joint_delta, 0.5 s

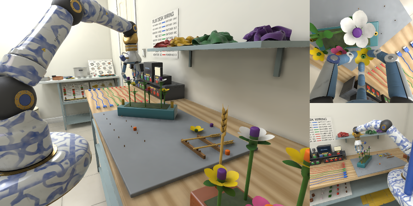R joints -48 38 -14 65 4 80 -69, 490 336 180, 1 -8 -100, -24 97 -8, 30, tips 0 -20 147, 22 12 146, -20 12 146. Torso joints 538. Base. Camera 222 -549 323, 38 88 -28, 92 -40 -3

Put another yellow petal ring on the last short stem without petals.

R497502499516493487502485t500504498i494497498m505497498 B500500500
